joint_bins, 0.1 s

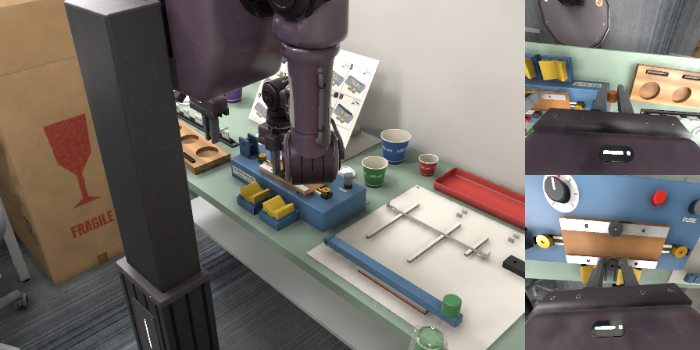R joints 3 -2 -47 85 -38 -89 -102, 301 87 91, 0 0 -100, 11 -99 0, 30. L joints 49 79 -96 124 -52 -31 122, 248 295 137, 0 0 -100, 5 100 0, 17. Torso joints 947. Base. Camera -478 -742 779, 56 65 -52, 73 -68 -6

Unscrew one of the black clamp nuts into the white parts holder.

126 130 125 131 146 129 153 69 128 128 128 128 128 128 128 0 128 128 128 128
